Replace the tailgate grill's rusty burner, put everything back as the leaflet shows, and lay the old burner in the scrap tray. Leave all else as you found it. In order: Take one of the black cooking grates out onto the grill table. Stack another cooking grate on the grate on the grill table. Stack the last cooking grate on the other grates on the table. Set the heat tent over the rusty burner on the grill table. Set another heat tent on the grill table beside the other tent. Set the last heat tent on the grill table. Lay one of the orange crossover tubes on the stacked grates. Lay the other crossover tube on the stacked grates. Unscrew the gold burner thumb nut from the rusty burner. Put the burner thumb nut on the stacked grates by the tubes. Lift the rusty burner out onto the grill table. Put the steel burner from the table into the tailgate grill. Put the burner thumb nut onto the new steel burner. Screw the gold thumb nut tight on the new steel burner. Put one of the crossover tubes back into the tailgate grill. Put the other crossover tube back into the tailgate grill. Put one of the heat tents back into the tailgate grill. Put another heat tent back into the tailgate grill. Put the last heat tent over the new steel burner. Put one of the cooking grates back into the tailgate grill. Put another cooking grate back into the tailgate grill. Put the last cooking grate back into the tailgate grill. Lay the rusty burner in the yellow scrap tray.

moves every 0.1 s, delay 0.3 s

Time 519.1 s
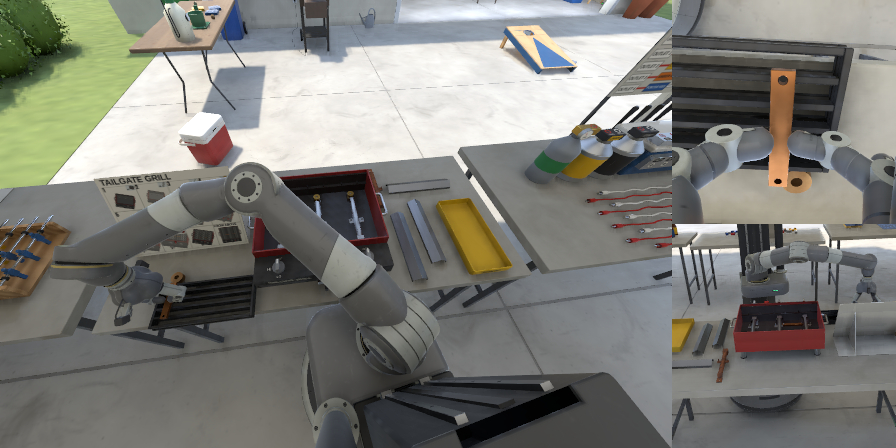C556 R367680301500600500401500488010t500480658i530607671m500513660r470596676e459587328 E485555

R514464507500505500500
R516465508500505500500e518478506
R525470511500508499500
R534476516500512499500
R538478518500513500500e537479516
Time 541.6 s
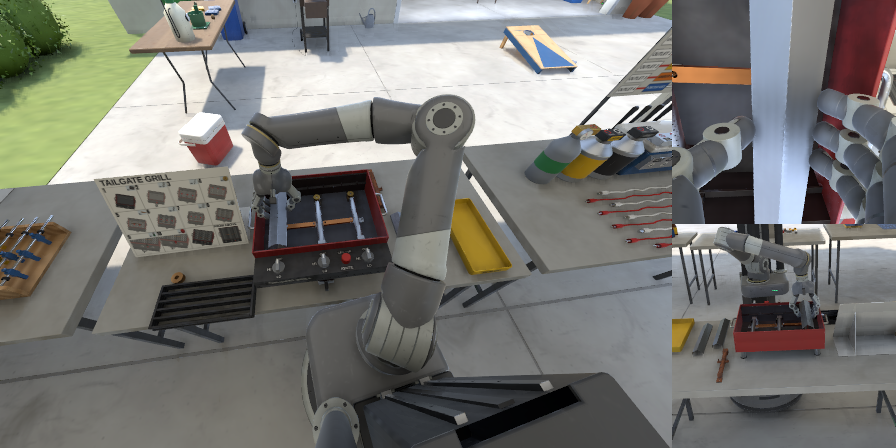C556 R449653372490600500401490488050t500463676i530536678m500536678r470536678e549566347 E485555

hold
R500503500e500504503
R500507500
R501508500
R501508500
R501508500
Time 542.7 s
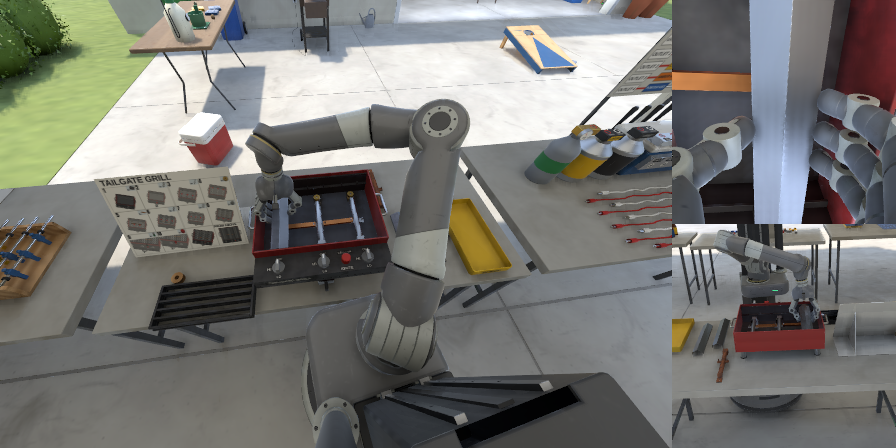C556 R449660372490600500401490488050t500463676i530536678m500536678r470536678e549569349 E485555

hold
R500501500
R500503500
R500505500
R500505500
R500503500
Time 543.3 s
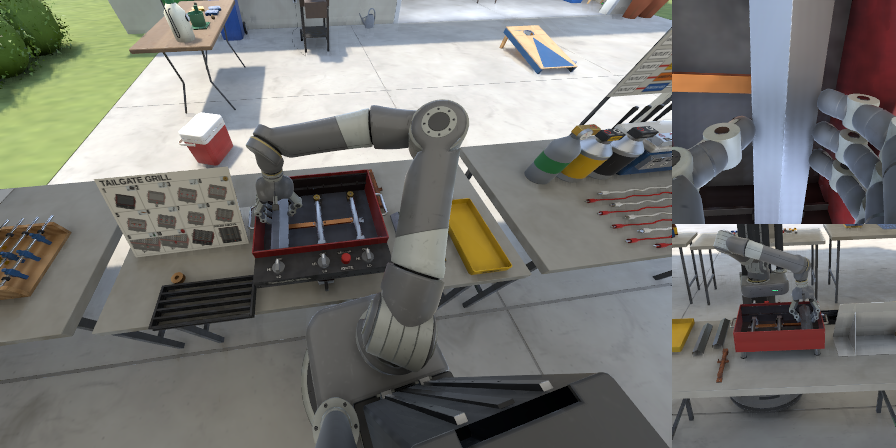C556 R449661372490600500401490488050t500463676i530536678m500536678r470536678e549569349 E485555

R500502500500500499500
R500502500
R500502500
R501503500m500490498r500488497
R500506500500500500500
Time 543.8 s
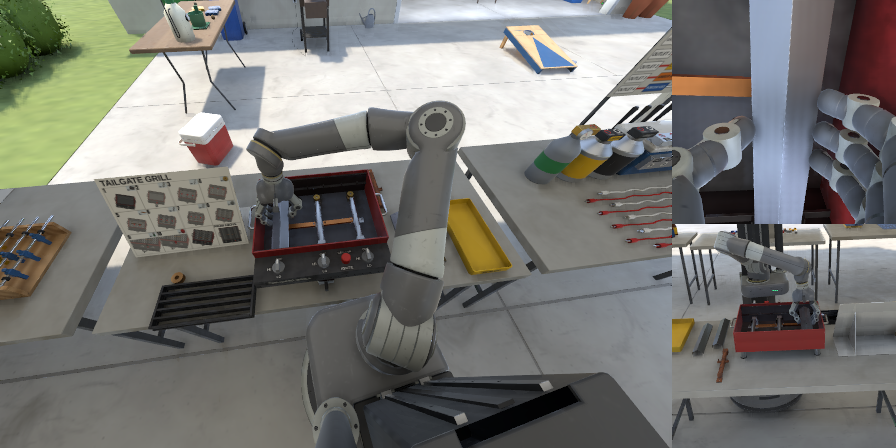C556 R449663372491600500401491488048t500464675i530535678m500535678r470535678e548569350 E485555

Rt500514497
Rt500510498i500493499m500492499r500491498
Rt500506499i500495499m500494499r500493498
Rt500502500i500497500m500497500r500495499
R501506500t500501500i500499500m500498500r500497499
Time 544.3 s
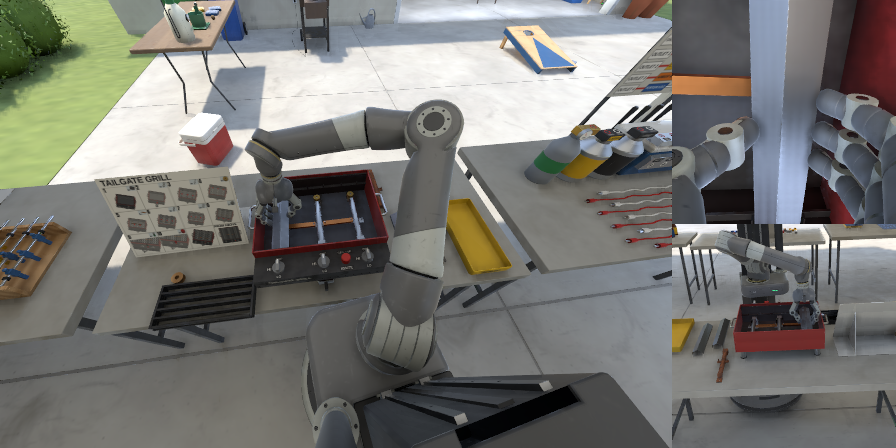C556 R449662372492600500401492488046t500466675i530535678m500535678r470535678e547569350 E485555

Rt500501500m500499500r500499500
R501505500499500502500t500499500i500501500m500501500r500501500
R501504500t500498500i500502500m500502500r500502500e508508503
hold
R500504500500500501500t500498501
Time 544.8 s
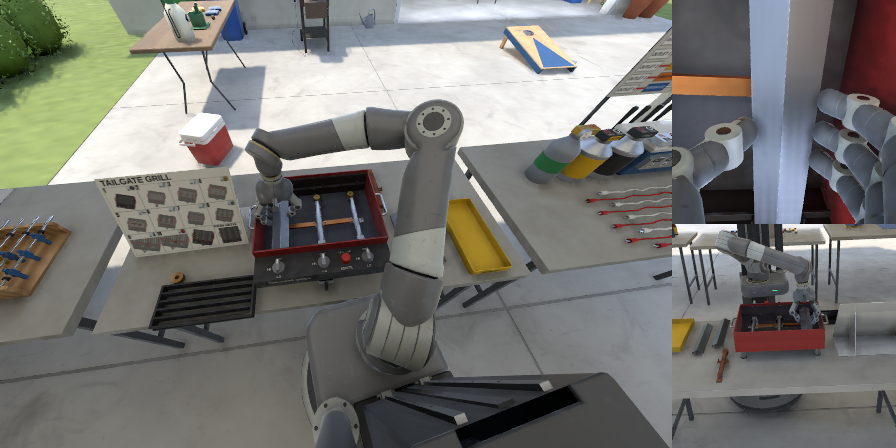C556 R449663372492600500401492488048t500465674i530536678m500536678r470536678e548569350 E485555

Rt500495501i500504500m500504500r500504500
R501501500500500501500t500493501i500505500
Rt500493501i500504500
Rt500496501i500501500
Ri500499500
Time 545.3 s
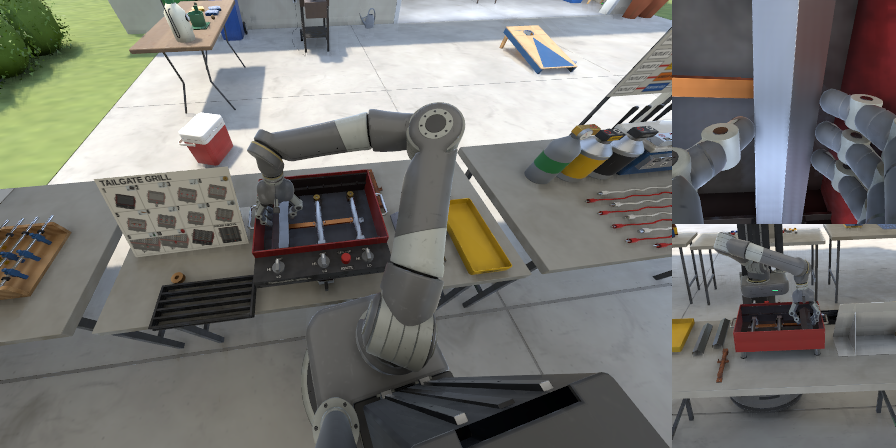C556 R450664372490600500401490488057t500460675i530540678m500540678r470540678e549571350 E485555

hold
hold
R501493500
R501485500i500501500
R502482500
R502482501500501500500t500499500m500501500r500502500
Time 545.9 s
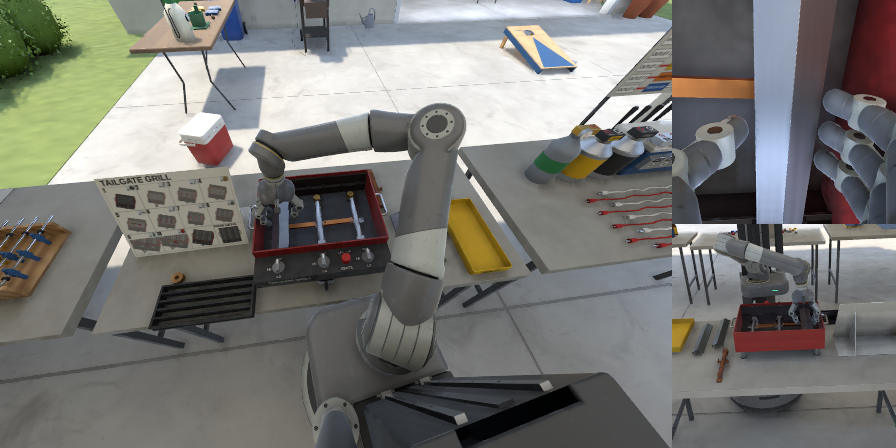C556 R450663372490599500401490488062t500456676i530541678m500541678r470541678e550570350 E485555

R504479501500504499500i500501500
R506476499499507497500t500498500i500502500m500502500r500502500e499487491
R506475498499509496500
R508477498500510497500
R515485497500512498500
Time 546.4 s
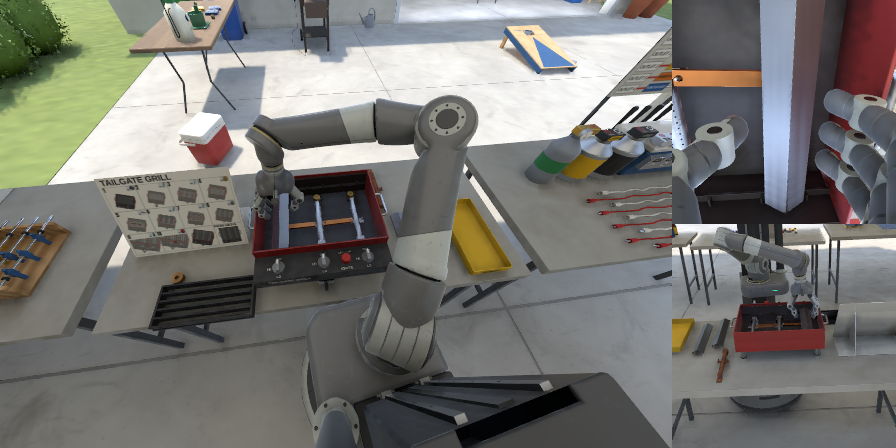C556 R452651372492600500401492493063t500456676i530542678m500542678r470542678e551564346 E485555

R522494496499516498500r500501500e515493489
R525498498499518499500
R524499498499517499500
R525498497499517499500
R525499497499518499500t500499500i500501500m500501500r500501500
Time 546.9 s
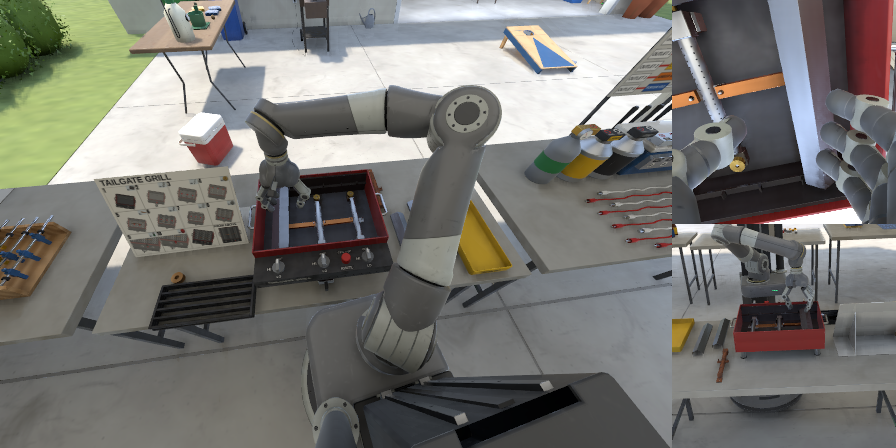C556 R461644370495600501402495520065t500455676i530543678m500543678r470543678e556558339 E485555

R525498498499518500500e518496487
R524498497499517500500
R524499497499517499500
R524498498500518499500
R524497498499518499500e515496485
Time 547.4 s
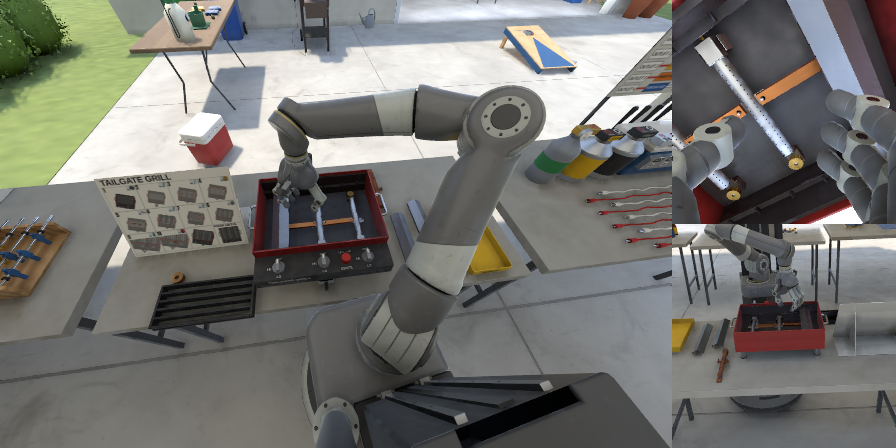C556 R475643369496600501415496552066t500454676i530544678m500544678r470544678e567555330 E485555

R525497497499517499500t500499500i500501500m500501500r500501500
R525498498499517499500
R525498497499518499500
R525498497499518499500
R525497497499517499500t500499500m500501500e513497482
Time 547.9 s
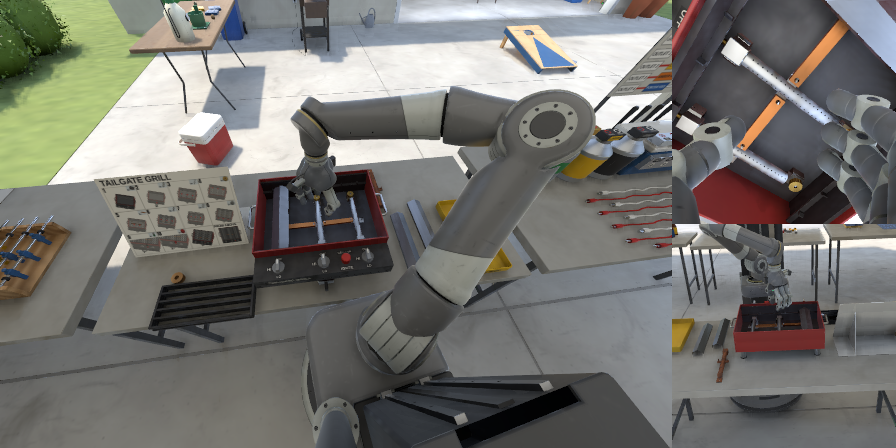C556 R489642367497600501437498578067t500454676i530544678m500544678r470544678e575552321 E485555

R525497497499517499500
R526497498500517499500
R525497498500518499500
R524498498499518499500t500499500i500501500m500501500r500501500
R523499498499517499500e509499484
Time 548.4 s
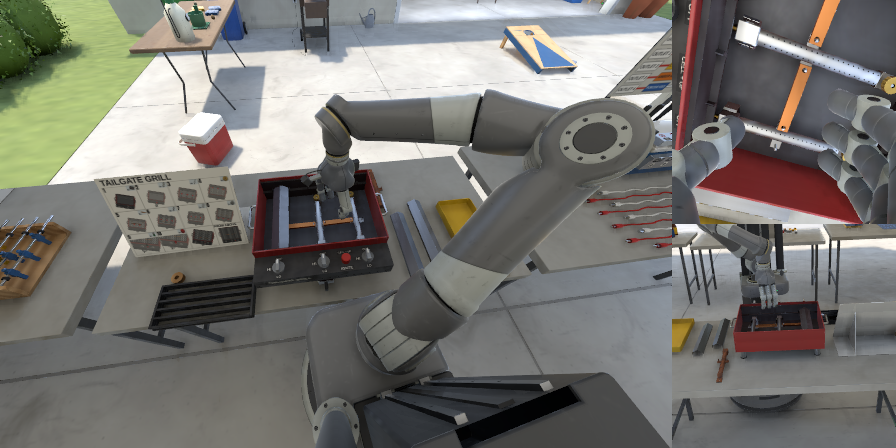C556 R503640366499600501467499594068t500453676i530545678m500545678r470545678e582549309 E485555

R523499498499517499500
R524500498499517500500
R524501498500517500500
R523502498500517499500
R522502497500517499500
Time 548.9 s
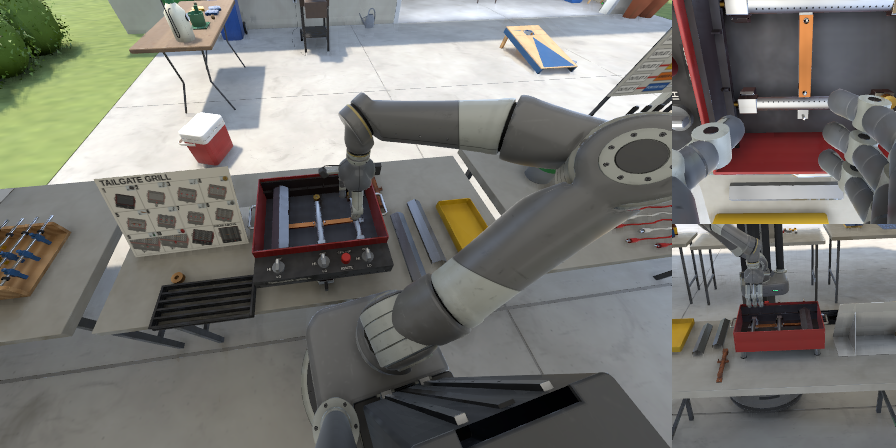C556 R516639364499600500501500600069t500453676i530545678m500545678r470545678e587548299 E485555

R523502497500517500500
R524502497500517500500
R524502497500517500500e506501485
R523502497499517500500
R523502497499517500500
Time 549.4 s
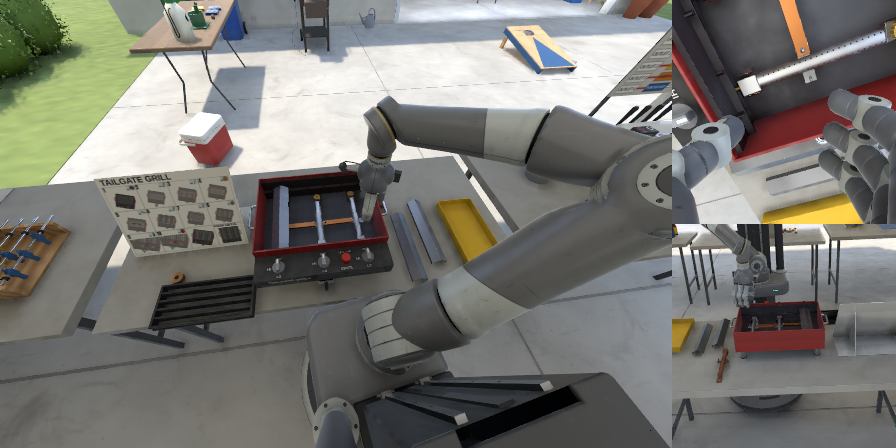C556 R529641363499600500534500594070t500453676i530545678m500545678r470545678e590547289 E485555

R523503497500517499500
R522503497500517499500
R522503498500517500500
R522503499500517500500
R523503498500517499500e502500488
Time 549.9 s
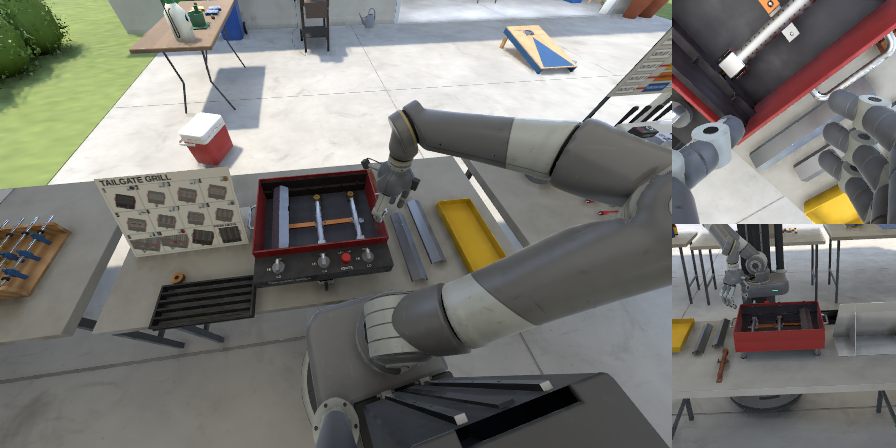C556 R542642361499600500563501578070t500453676i530545678m500545678r470545678e592547280 E485555

R523502497500517499500
R523502497500517500500
R522502498500517500500
R522503498500517499500e505505490
R523502497500517499500e523521492
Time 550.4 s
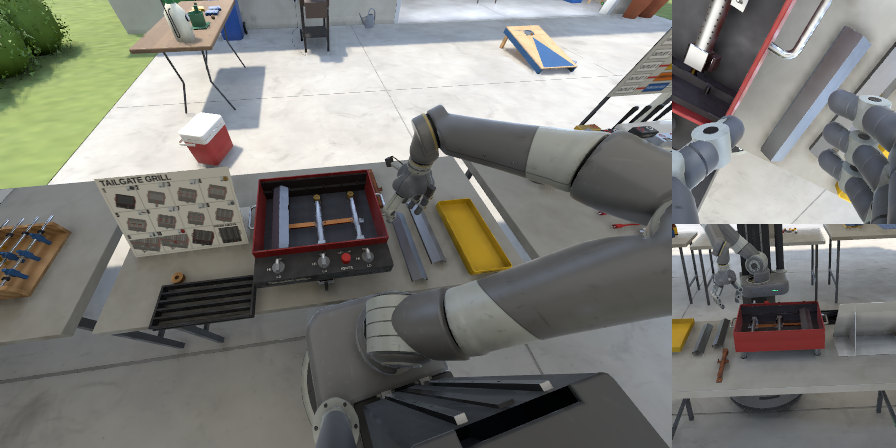C556 R554644360499600500585501553070t500453676i530545678m500545678r470545678e593547273 E485555

R522504497500517500500e534535494
R518515497500514500500e526529498
R511527497500510499500
R507533496500509499500
R506535496500508500500e509512504
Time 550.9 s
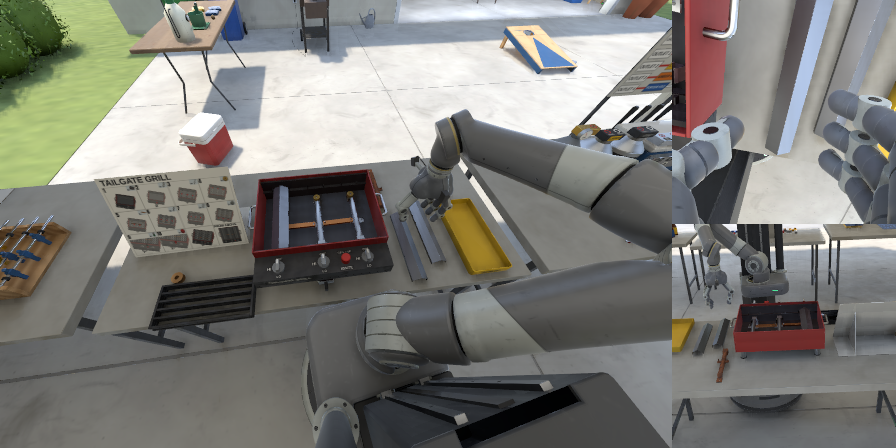C556 R566647358499600500597501523070t500453676i530545678m500545678r470545678e603558269 E485555

R504536498500505500500
R501537500e510515512
R499538501
R499535500
R500521500
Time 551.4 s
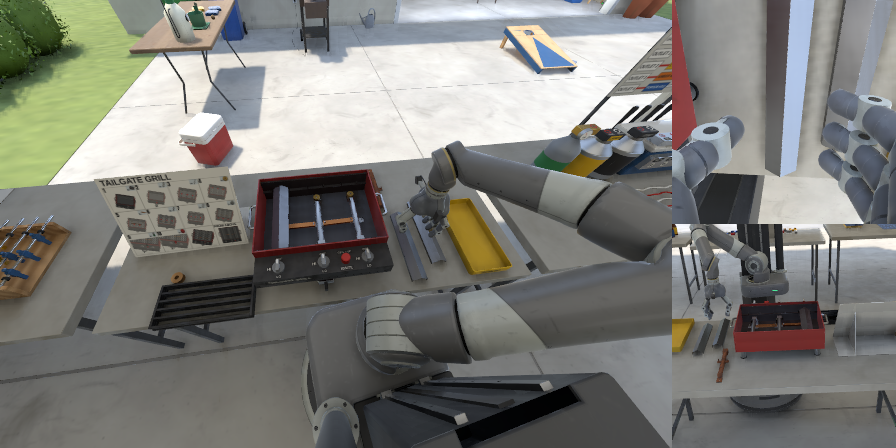C556 R569667357499600500599501512070t500453676i530545678m500545678r470545678e609565273 E485555

hold
hold
hold
R500509500e504506503
R500519499
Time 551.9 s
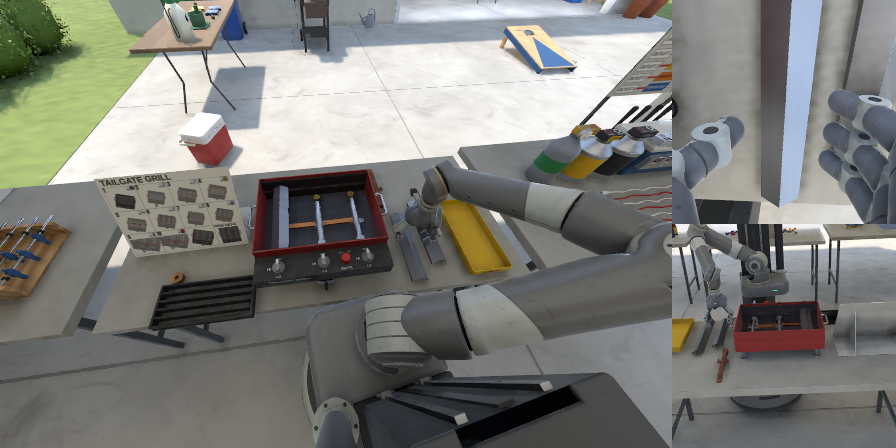C556 R569677357500600500599500512070t500453676i530545678m500545678r470545678e611569277 E485555

R500522500
R500520500500500499500t500501500i500499500m500499500r500499500
R500516499
R500512499e504508502
R500508499t500505500i500498500m500498500r500498500
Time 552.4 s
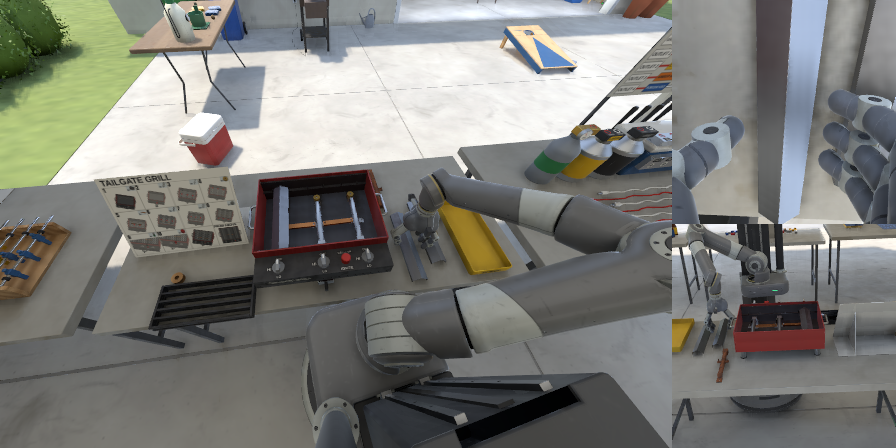C556 R569686357500600500599500512070t500453676i530545678m500545678r470545678e613573280 E485555

R500506500t500501500i500499500m500499500r500499500
hold
R500501500
hold
Rt500509500i500492500m500492500r500492500
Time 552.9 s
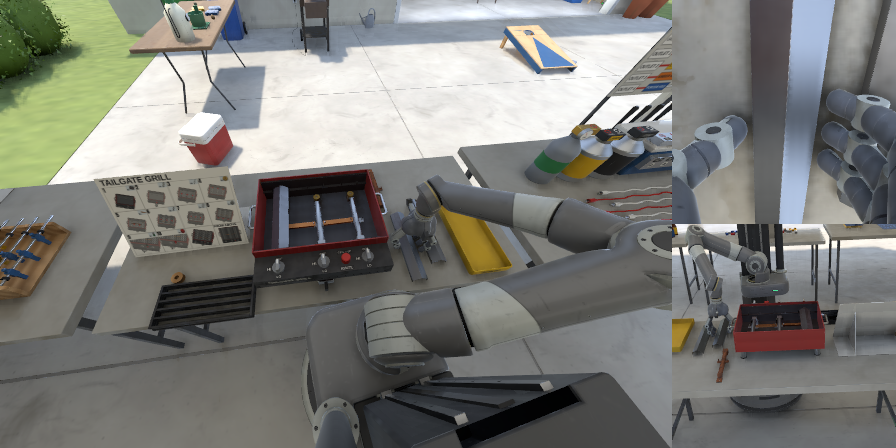C556 R569690357501600500599499512066t500455676i530544678m500544678r470544678e614575282 E485555

Rt500512500i500488500m500488500r500488500
Rt500512500i500488500m500488500r500488500
Rt500503499i500499500m500499500r500499500
Rt500508498i500498499m500499499r500498499
Rt500514496i500496498m500496498r500496498
Rt500515496i500494498r500494498
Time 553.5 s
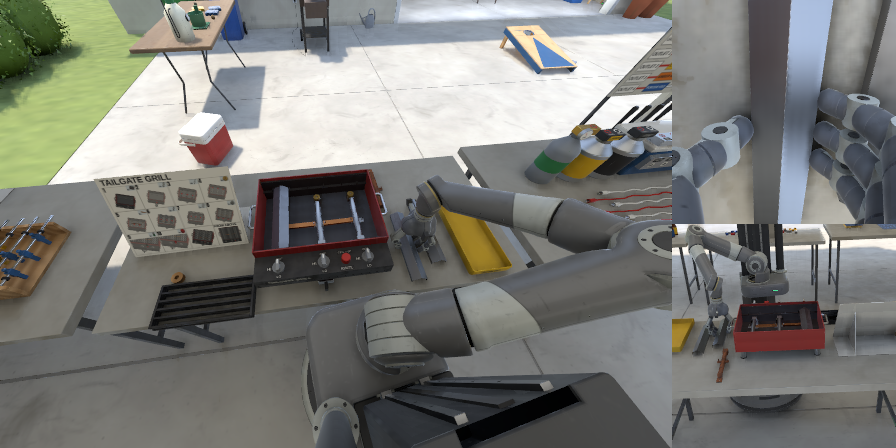C556 R569690357500600500599500512053t500461676i530537678m500537678r470537678e614575282 E485555

Rt500516497i500492499m500492499r500492499
Rt500515497
R500500500
R500499500
R500496500
R500493501
R500489501
R500486500
R500483500
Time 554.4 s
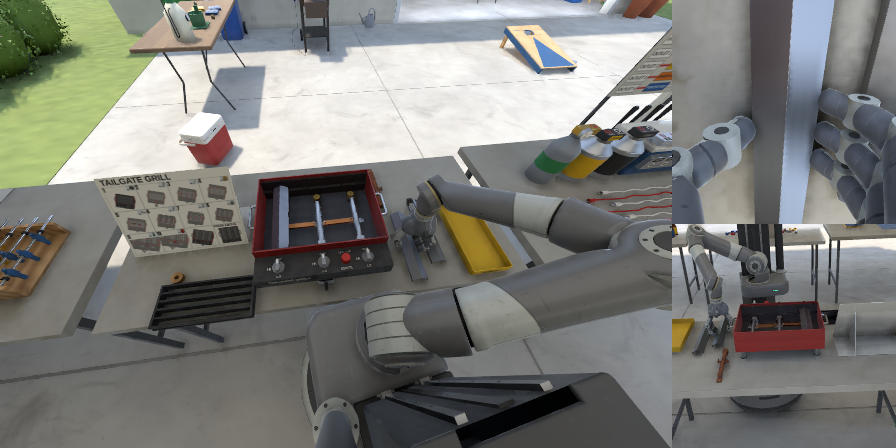C556 R569688357500600500599500512051t500462676i530536678m500536678r470536678e614574281 E485555

R500482500
R499478501e497492492
R498470501
R497463502
R497461503e491485490
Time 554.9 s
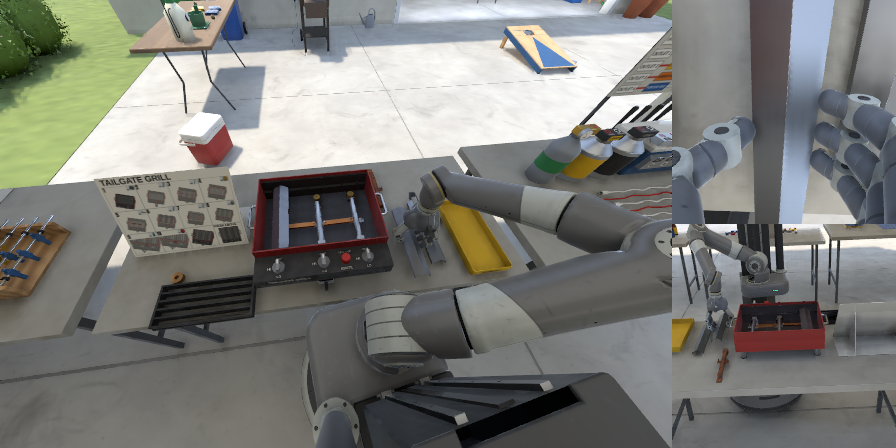C556 R569679357500600500599500512051t500462676i530536678m500536678r470536678e612570277 E485555

R498460504
R499461504500500501500
R494465506
R486471509e492491507
R481475511
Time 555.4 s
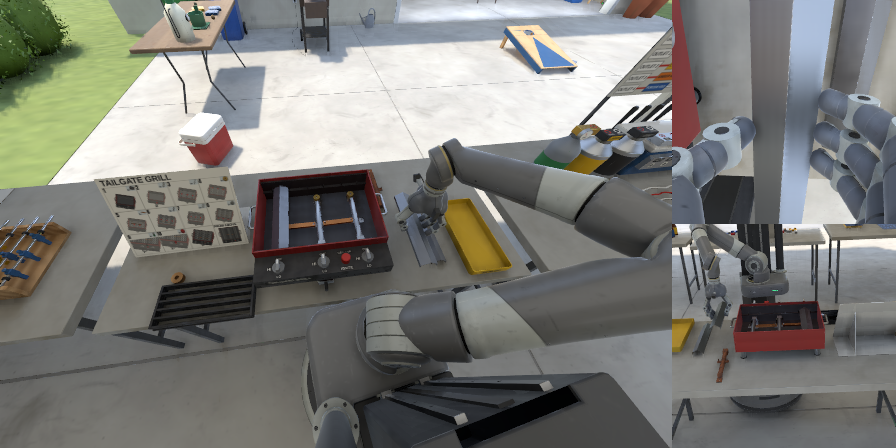C556 R568658359500600500599500512051t500463676i530536678m500536678r470536678e606561272 E485555

R479475510
R476480511
R469490513500500499500
R465497514e490495531
R464499514500500499500
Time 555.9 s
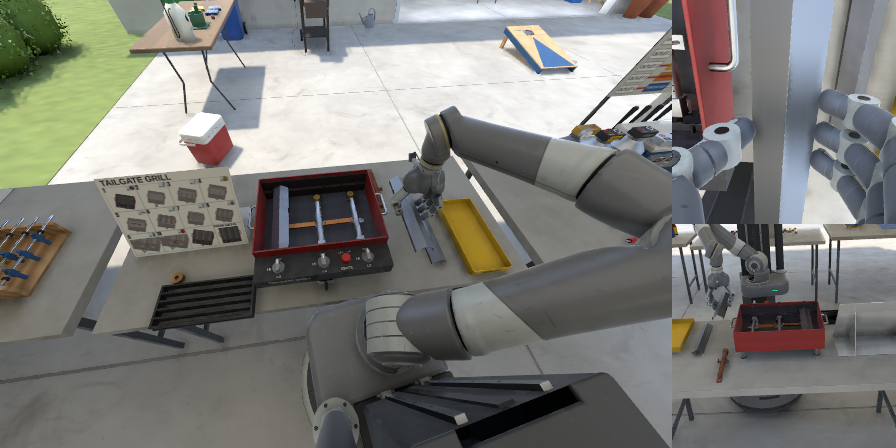C556 R557643364500600500599500512051t500463676i530536678m500536678r470536678e601555278 E485555

R465499514501500499500
R464498514501500498500e485496530
R463497514
R464497514500499499500
R467499512500500499500
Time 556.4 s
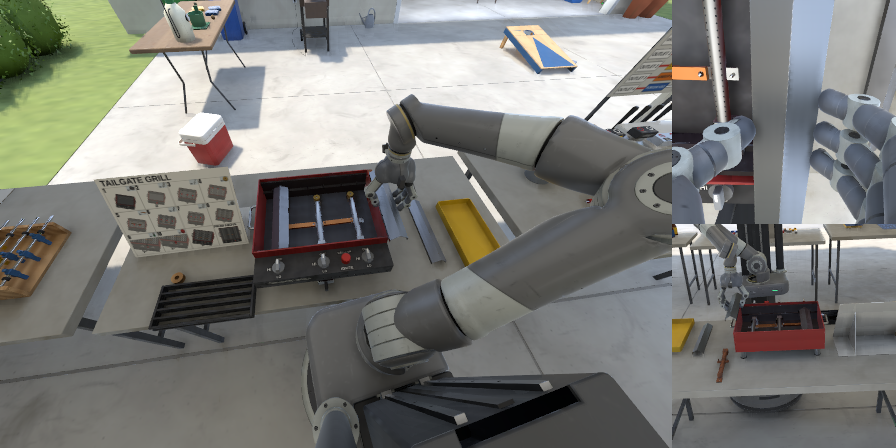C556 R538643372504600500599496512051t500463676i530536678m500536678r470536678e593552295 E485555

R472503509501500499500
R477505509501500499500e488502521
R479506509501500499500
R484508507501500499500
R493510503
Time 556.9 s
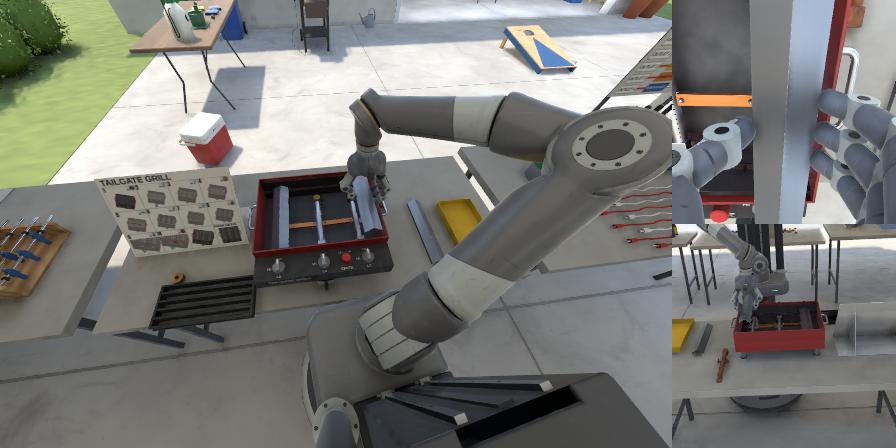C556 R521644379506600500599494512051t500463676i530536678m500536678r470536678e583551310 E485555

R500508500
hold
R501500500
hold
hold
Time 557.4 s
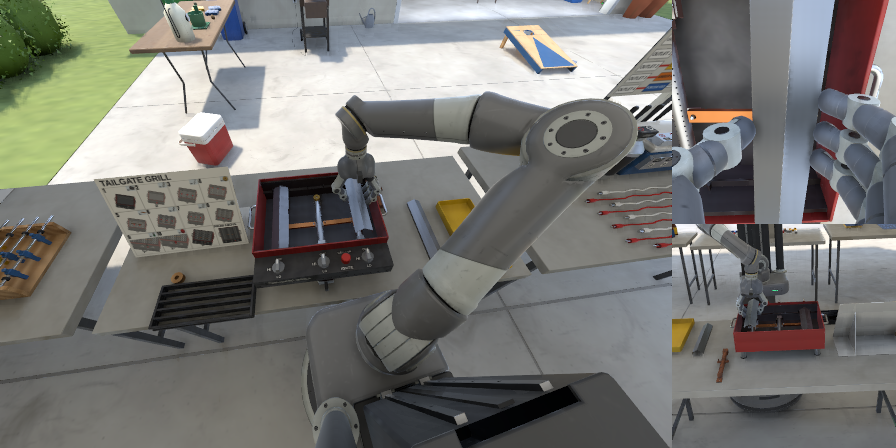C556 R517648380507600501599492512051t500463676i530536678m500536678r470536678e581552315 E485555

R500502499
R501505499500499500500
R502506500
R502506500
R501506499
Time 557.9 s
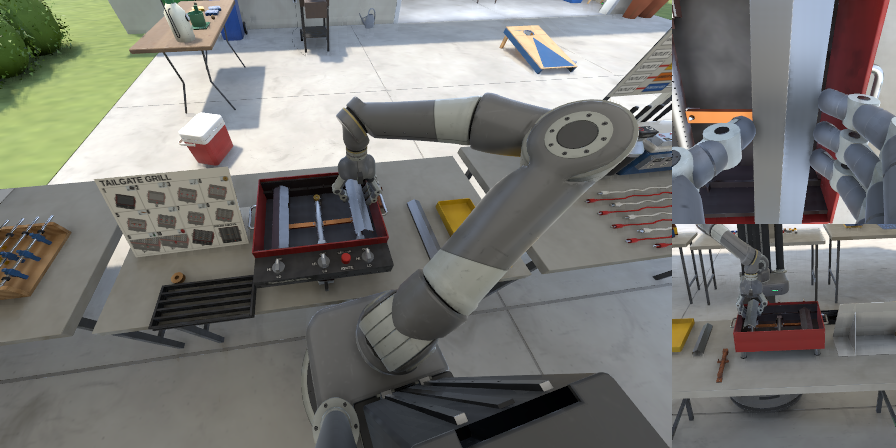C556 R517649380507600501599493513051t500463676i530536678m500536678r470536678e581552315 E485555

R500506499e502505504
R500506500
R500506500
hold
hold
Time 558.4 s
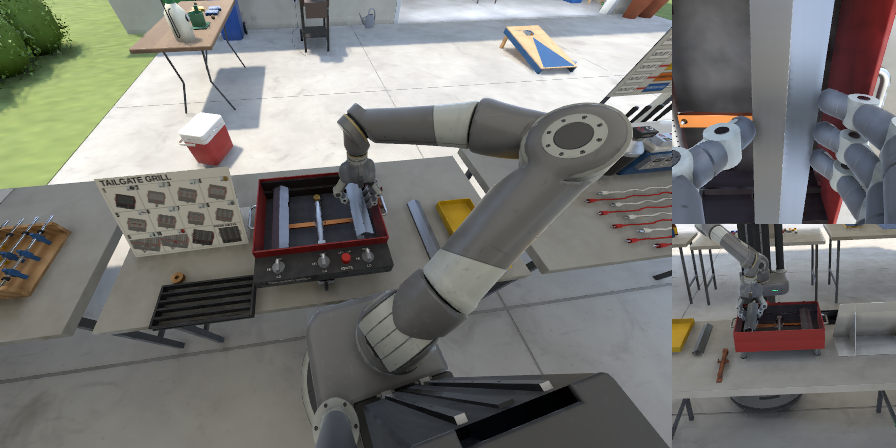C556 R518653380507600501599493513051t500463676i530536678m500536678r470536678e582554316 E485555

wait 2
R500500499500501500500
R500501499
R500502499
R500502500
R500502500
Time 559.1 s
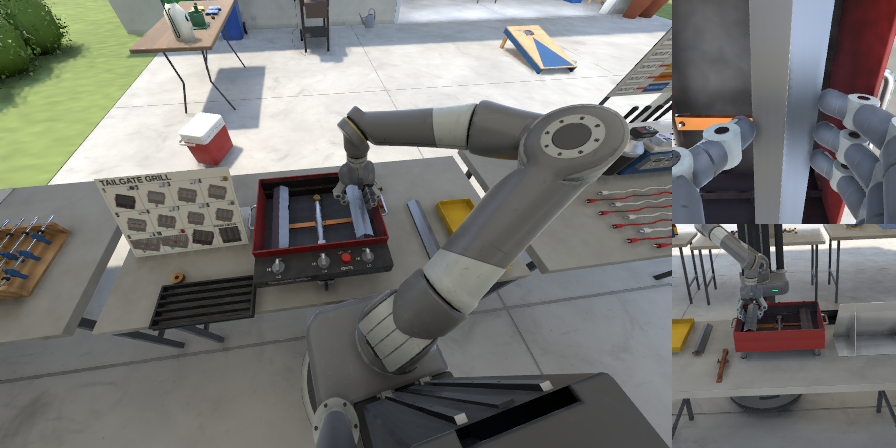C556 R518654380507600501599493512051t500463676i530536678m500536678r470536678e583554316 E485555

R500501500
hold
hold
R500504500
R500509500
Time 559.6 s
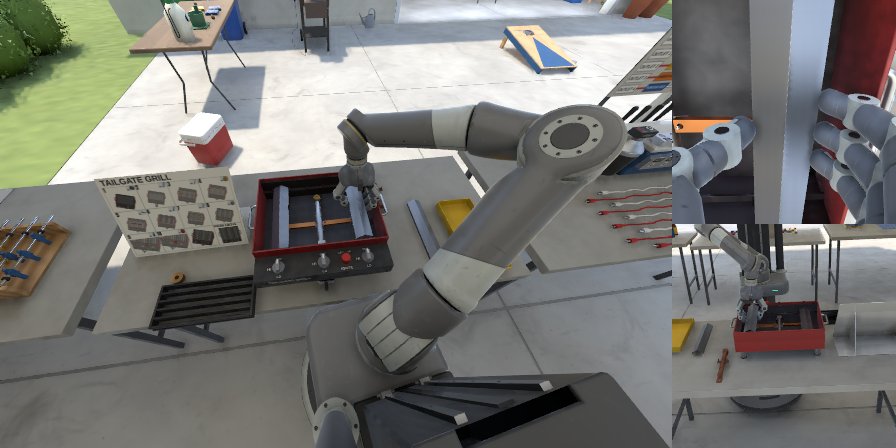C556 R518655380507600501599493512051t500463676i530536678m500536678r470536678e583555317 E485555

R499510500
R499509499
R500505499
hold
hold
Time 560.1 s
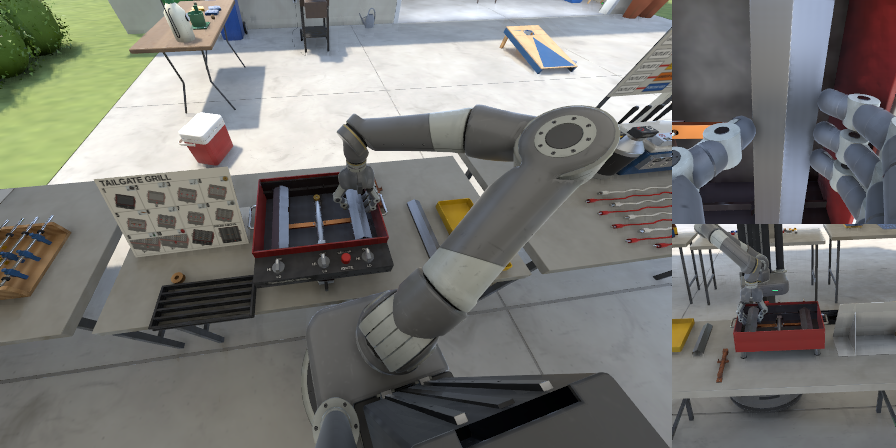C556 R517660380507600501599493512051t500463676i530536678m500536678r470536678e583556319 E485555

hold
R499501501
R498503501499500500500
R499505500
R500506500e502505504
R500505500
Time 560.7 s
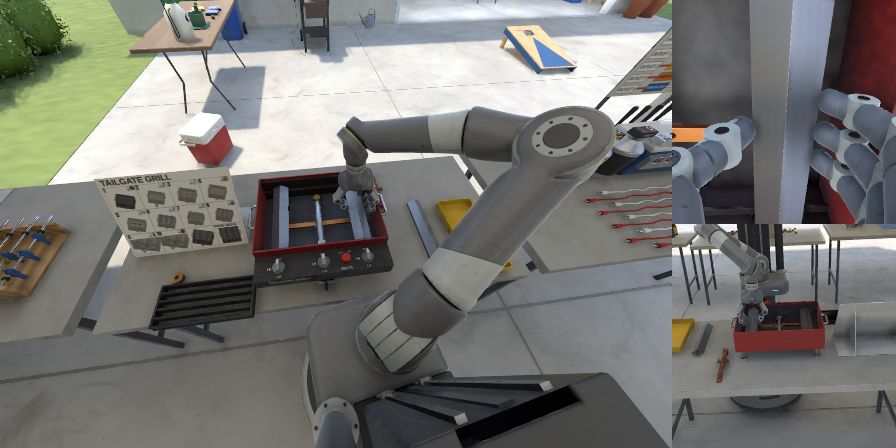C556 R517661380507600500599493512051t500463676i530536678m500536678r470536678e582557320 E485555

R500504499
R500502500
R500501500
hold
Rt500514497i500491498r500491498
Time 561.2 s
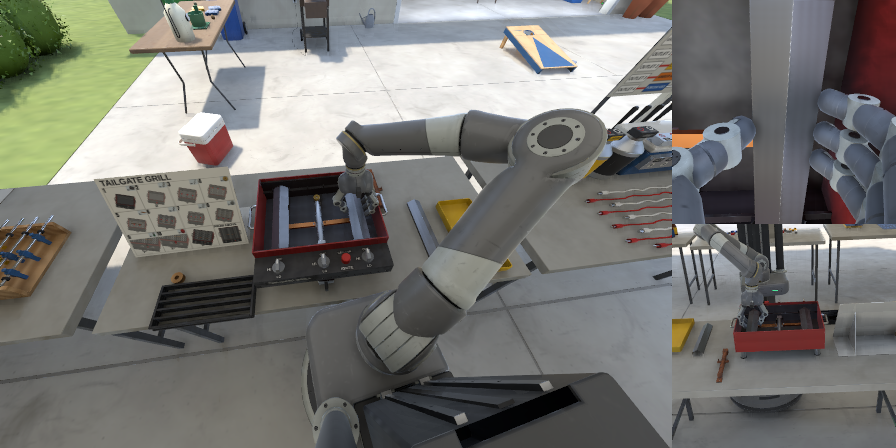C556 R517663380507600500599493512051t500463676i530536678m500536678r470536678e583558321 E485555

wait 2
R500501500t500507499i500496499m500496499r500496499
Rt500501500i500500501m500501500r500500501
R500501500t500498500i500502500m500502500r500502500
hold
R499501500500500499500
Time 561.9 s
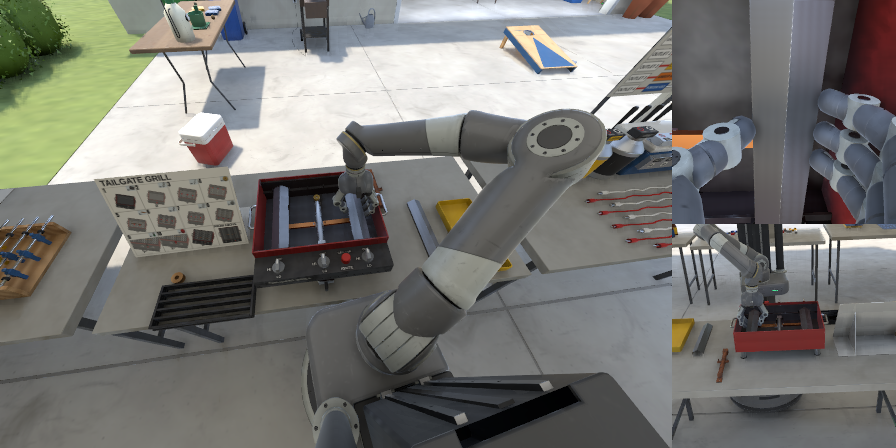C556 R517664380507600500599493512052t500462676i530537678m500537678r470537678e583558321 E485555

R499501500500500498500t500498500i500502500m500502500r500502500
Rt500496500i500503500m500503500r500503500
Rt500497500i500503500m500503500r500503500
R500500500t500497500i500502500m500502500
Rr500501500
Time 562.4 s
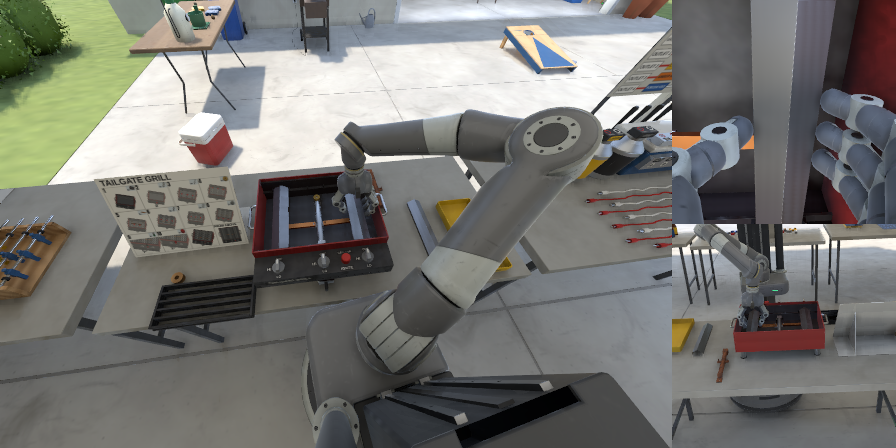C556 R517664380509600500599491512057t500460676i530540678m500540678r470539678e582558322 E485555

hold
R500496500
R499489500i500499500
R499484499t500499500i500501500
R499483499i500501500
R499480500500498500500t500498500m500501500r500501500e501495492
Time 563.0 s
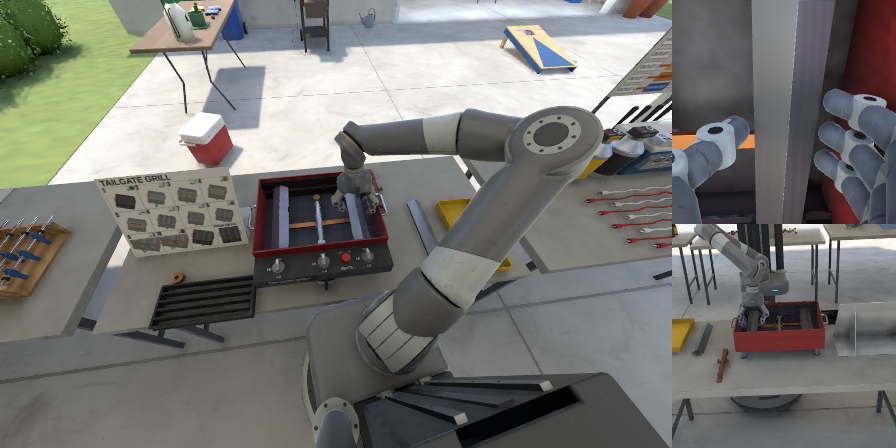C556 R517662380509600500599491512061t500457676i530541678m500541678r470541678e581557321 E485555

R499474500500494502500
R500471500500492503500t500498500i500502500m500502500r500502500
R500470500500491502500
R503478500499489502500
R512489499499486501500e511502491
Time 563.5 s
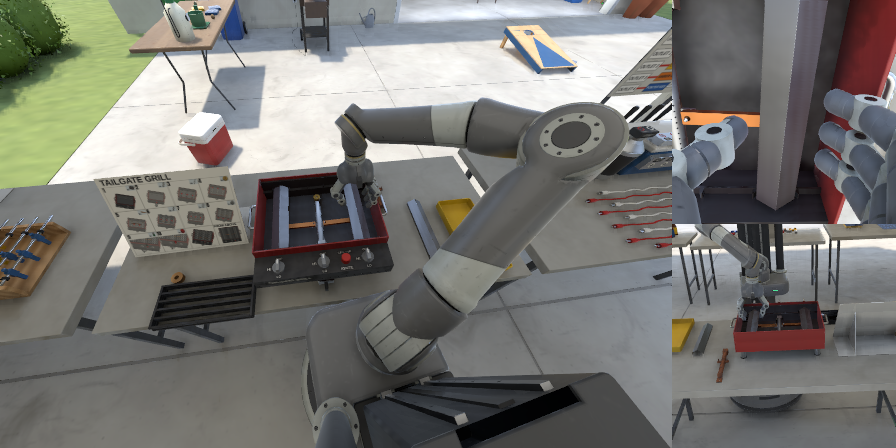C556 R516649380506600502598493520063t500456676i530542678m500542678r470542678e582553315 E485555

R518497499499483501500t500499500m500501500r500501500
R519499499499483500500
R518498499499483500500
R519498499499483500500
R520498499499483500500t500499500i500501500m500501500r500501500
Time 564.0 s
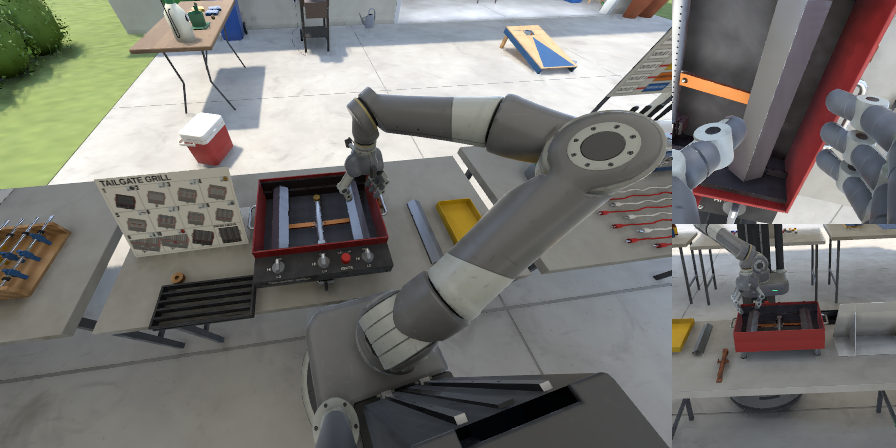C556 R523643379504600502589496546066t500455676i530543678m500543678r470543678e587553309 E485555

R518498499499483500500e512506490
R518497499500483500500
R519497499499483500500
R519497498499483500500t500499500m500501500r500501500
R519497499499483500500
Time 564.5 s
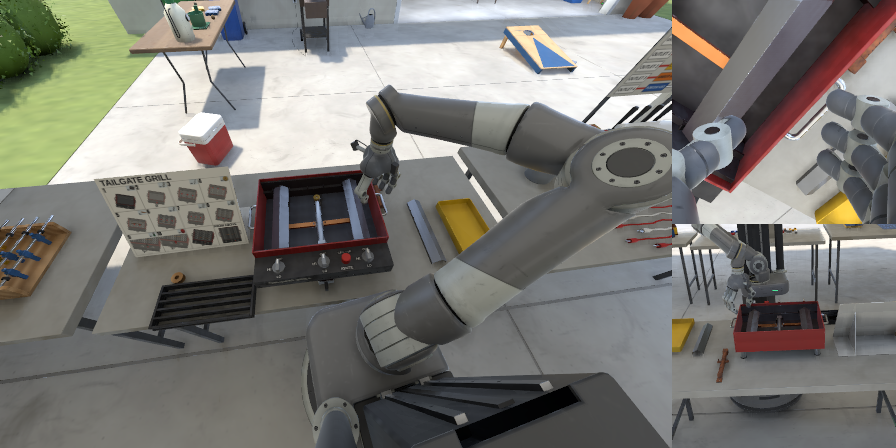C556 R533641379503600502568497573067t500454676i530544678m500544678r470544678e593555302 E485555

R520498499499483500500
R519498499499483501500e509506491
R518498499499483501500
R518499500500483500500
R519499500500483499500t500499500i500501500m500501500r500501500
